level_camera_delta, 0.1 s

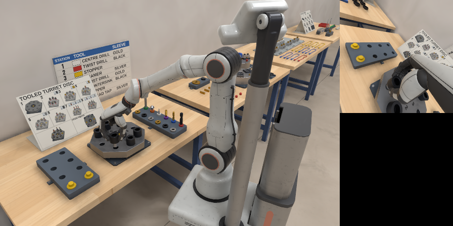R -261 728 1037, 1 100 1, -98 1 20, 36, tips 21 38 176, 34 96 178, 9 96 177, -14 61 79, -31 60 73. Base. Camera 855, 0 50 87, 100 -1 0

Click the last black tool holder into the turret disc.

R501510501500500500485t505541485i496476493m499480493r500500500l501500500 B500500500
